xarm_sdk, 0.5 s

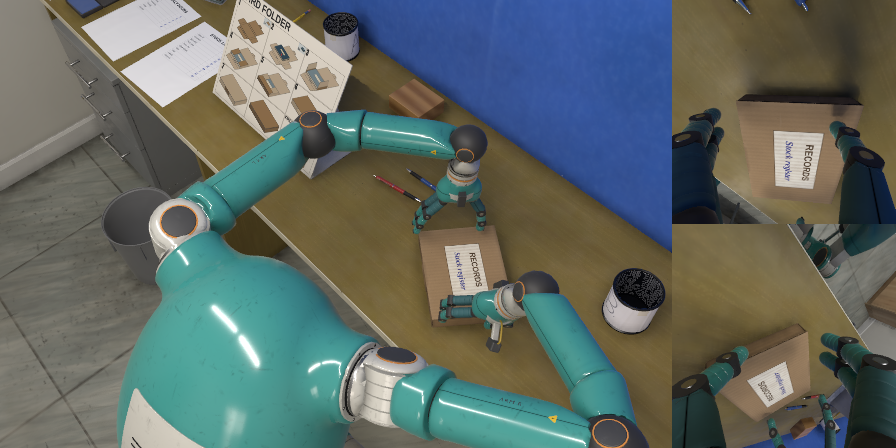R 361 -222 81, 0 48 -88, -51 75 41, 80, tips 0 -49 145, 12 48 147, -12 48 147. L 539 -71 72, -9 2 -100, 64 -77 -7, 120, tips 0 62 150, 12 -76 145, -12 -76 146. Base. Camera -272 -508 1302, 43 42 -80, 62 -78 -7
right.set_servo_cartesian([360.6, -222.4, 81.1, 155.1, 14.2, -152.2])
right.set_gripper_position(537)
right.move_thumb(0.0, -48.8, 145.5)
right.move_index(11.5, 48.0, 146.8)
right.move_middle(-11.5, 47.7, 146.5)
left.set_servo_cartesian([538.7, -71.2, 72.0, -175.9, 3.6, 39.8])
left.set_gripper_position(811)
left.move_thumb(0.0, 61.7, 149.7)
left.move_index(11.5, -75.7, 145.4)
left.move_middle(-11.5, -75.8, 145.7)
base.move(0.0, 0.0, 0.0)

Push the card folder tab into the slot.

right.set_servo_cartesian([357.4, -230.1, 116.2, 155.8, 13.0, -151.3])
right.set_gripper_position(632)
right.move_thumb(0.0, -55.1, 145.5)
right.move_index(11.5, 54.9, 146.9)
right.move_middle(-11.5, 54.0, 146.6)
left.set_servo_cartesian([548.9, -44.3, 108.3, -178.9, 5.4, 40.1])
left.set_gripper_position(850)
left.move_thumb(0.0, 83.4, 140.5)
left.move_index(11.5, -82.6, 141.4)
left.move_middle(-11.5, -82.4, 141.7)
base.move(0.1, 0.0, 0.0)
